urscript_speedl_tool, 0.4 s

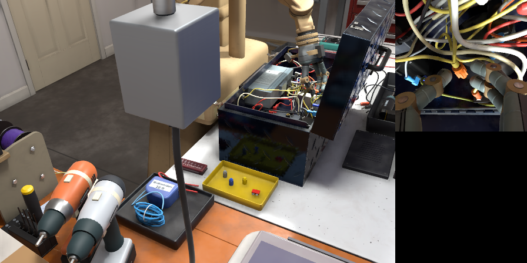R 306 499 960, 18 90 -40, 79 11 61, 18, tips 0 -17 122, 10 16 123, -10 16 123. Camera 647, -3 54 84, 100 5 0

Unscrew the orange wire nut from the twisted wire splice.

speedl(in_tool([0.000, 0.000, 0.000, 0.00, 0.00, 0.00]), a=5)
rq_move(233)
set_thumb([0.000, 0.012, -0.002])
set_index([0.000, -0.015, 0.001])
set_middle([0.000, -0.010, 0.000])
